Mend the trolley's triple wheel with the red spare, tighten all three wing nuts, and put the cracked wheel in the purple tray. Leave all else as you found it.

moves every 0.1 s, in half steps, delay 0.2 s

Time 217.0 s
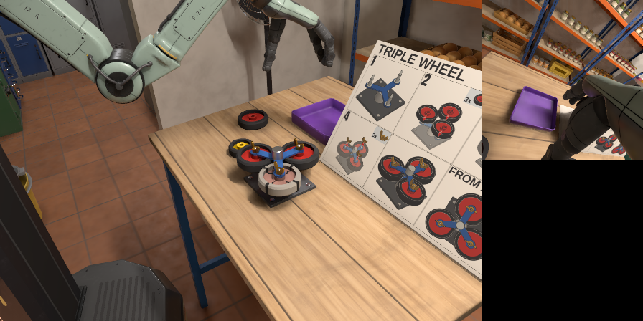C535 R523578464500600500599500516115t519487648i527625649m505626650r484626645e426571445

hold
Rt508504502i500504499m500501500
Rt544531501i502518492m500511498r500505499
Rt569567484i505534480m500527495r498514495
Rt558595460i506539472m500540486r496534482
Rt510600445i505527477m501542476r495534480
Rt478571457m501522484r496527480
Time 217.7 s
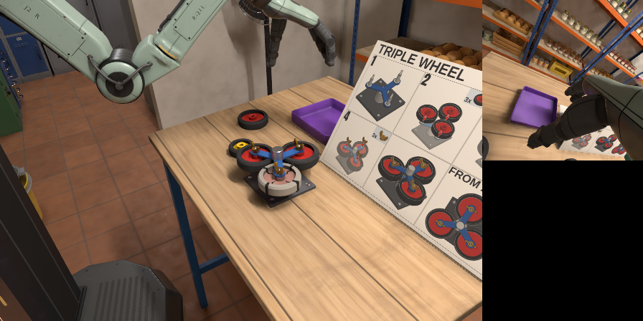C535 R523578464500600500599500516095t581535641i531651636m505647647r483637642e426571445

Rt477533481m501511489r498511491
Rt489509496i501503497m500502498
Rt494496507i502492507m500473518r500487510
Rt490486516i503481516m500404520r504431524
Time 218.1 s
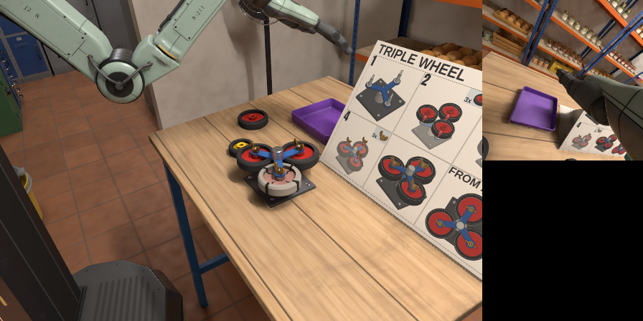C535 R523578465500600500599500516034t574621591i534669619m506679626r478670620e426571445

Rt480479519i502472521m501375472r508385490
Rt470482514i500472517m501411429r508400440
Rt472491505i500483510r506452434
Ri500491504
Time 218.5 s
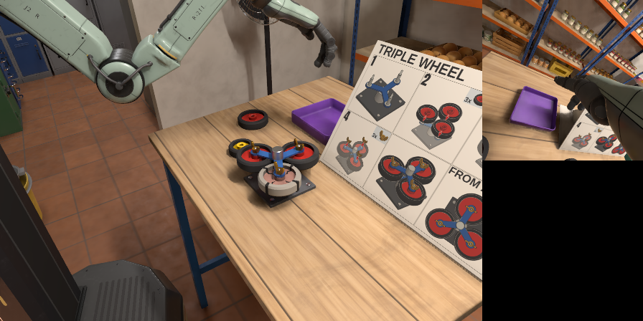C535 R523578464499600500599501516000t564599613i537646638m506559623r483567629e426571445

Rt494492494m500501494
Rr500501494
R496502491500502500500t501496500
R488504474500504500500t499498500
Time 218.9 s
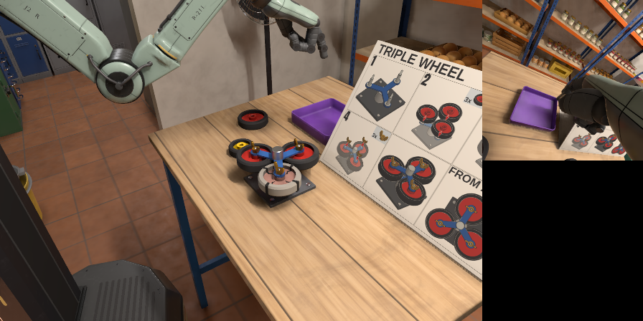C535 R523578465500600500599500516000t541596613i537632645m507548578r487544575e426571445

R475504456500506502500
R464506443501508504500
R459508429501510504500
R455512422499512502500
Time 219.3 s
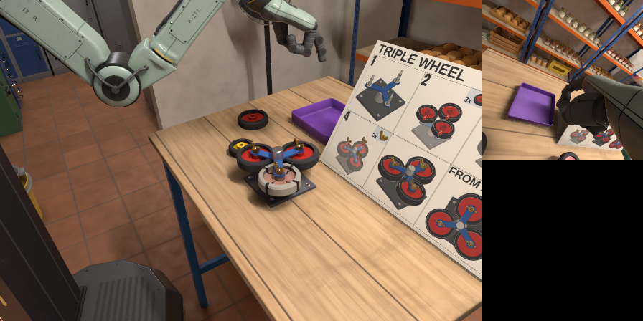C535 R519579458499600501599501512000t541593613i537632645m507549578r487545571e422574441

R454516418499512502500
R454518416499512504500
R449522413499512504500
R447524412499512504500
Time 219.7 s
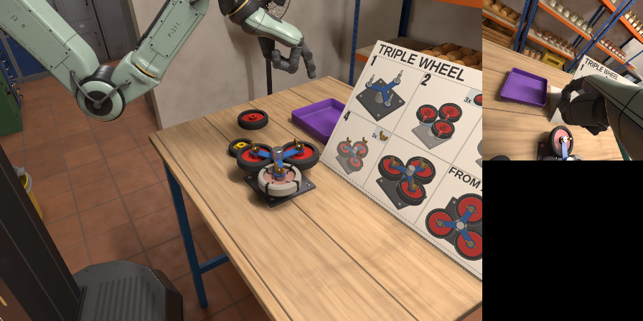C535 R509582440498600501600502503000t541593614i537632645m507549578r487545571e413579434

R449524411499510504500
R449522413499510504500
R450524417499510504500
R449528422499510504500
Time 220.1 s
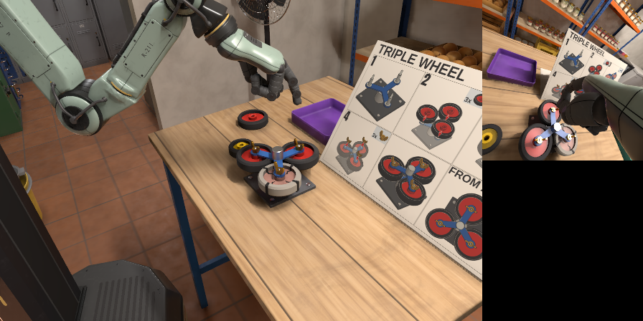C535 R498587420495600501600505495000t541593614i537632645m507549578r487545571e404583428

R455528428499508502500
R461524437499506502500
R470520451499506502500
R480514466
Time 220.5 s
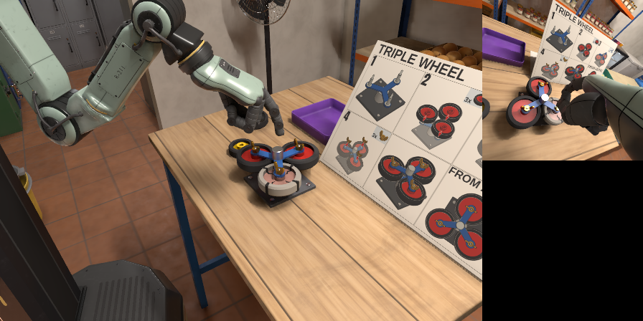C535 R487593403494600502599506488000t541593614i537632645m507549578r487545571e395585425

R490508482
R497502495
hold
R500500500
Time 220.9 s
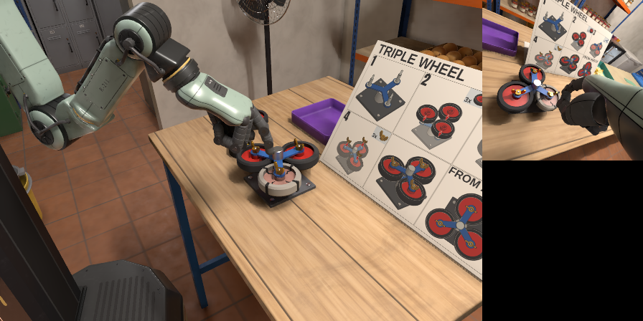C535 R483595397493600502599507486000t541593614i537632645m507549578r487545571e393586424

hold
R502504501501502504500
R507510503502502510500
R509522502503500514500
R509534502502500516500
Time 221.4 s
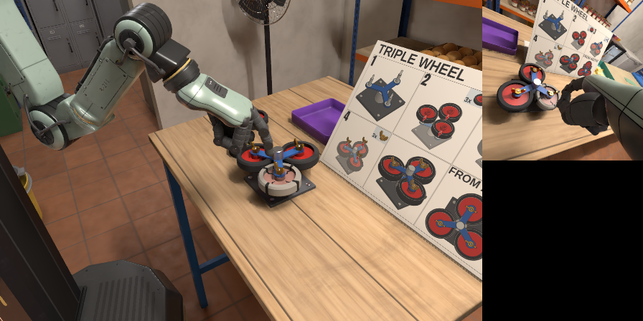C535 R484596397491600502598509485000t541593614i537632645m507549578r487545571e395585424

R506540501501500512500
R502540500501500506500
R498528500
hold
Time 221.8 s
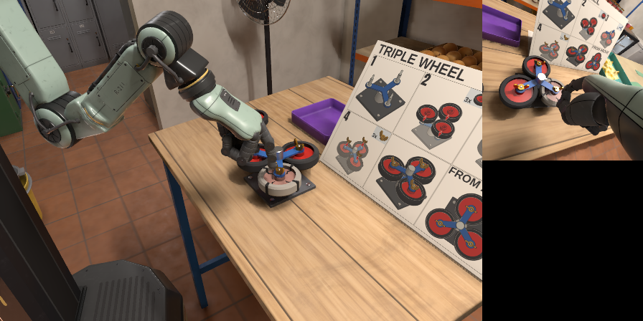C535 R485604397481598503597520485000t541593614i537632645m507549578r487545571e397584424

R500502500
hold
hold
R509500496
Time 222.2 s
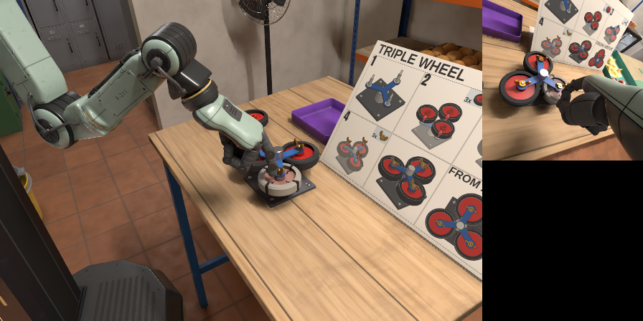C535 R485606397481598504597520485000t541593614i537632645m507549578r487545571e396585424

R526500490
R536500496
R537500508
R526500523
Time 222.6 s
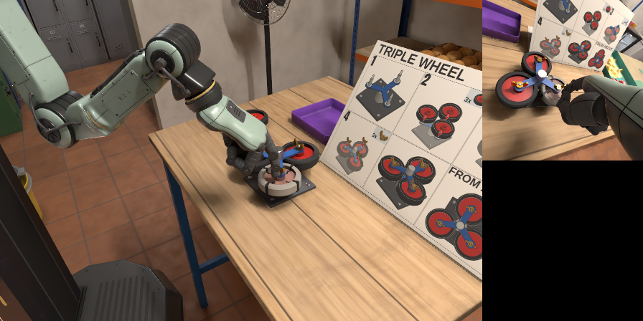C535 R488606396480598504597520485000t541593614i537631645m507549578r487545571e400583423

R513498536
R495498538i502503499
R477498534
R466498520
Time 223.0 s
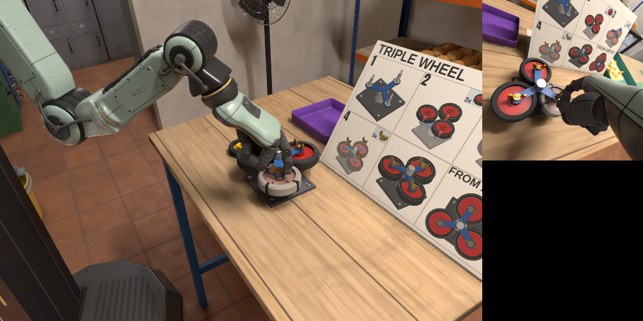C535 R493606401480598504597520485000t541593614i535631645m507549578r487545571e401583425

R458500506i503497501
R462502486500498500500
R472504468
R490504459i498494503
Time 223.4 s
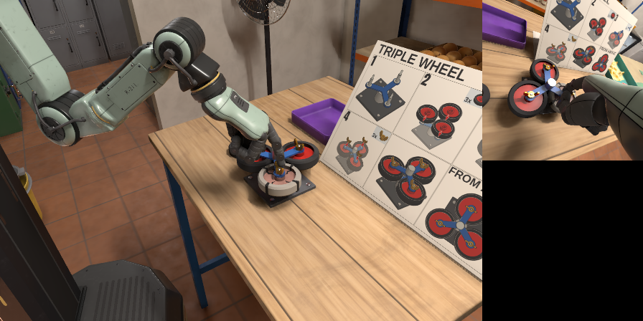C535 R486606404481598503597519485000t541593614i540637643m507549578r487545571e395585426

R509504459i497494502
R523502468i497497501
R535500484i497500500
R536500506i497503499
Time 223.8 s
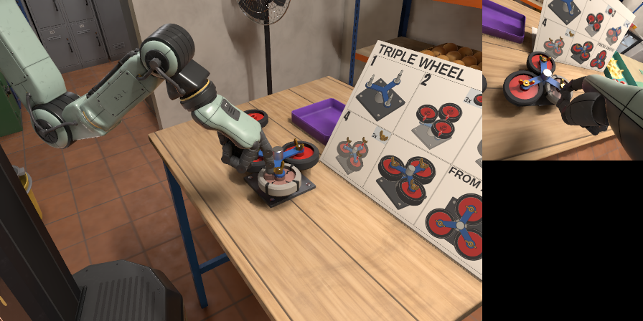C535 R485607397481598503597519486000t541593614i539627646m507549578r487545571e397584423

R532500521i497504499
R519500530i499505498
R505500538i501506498
R486498538i502506498
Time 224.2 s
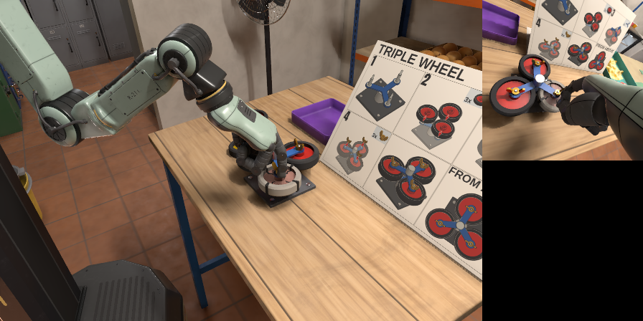C535 R492607398480598503597520485000t541593614i534627647m507549578r487545571e401583424

R470496530
R462498513i503499501
R457500493i503496502
R464502476i503495502
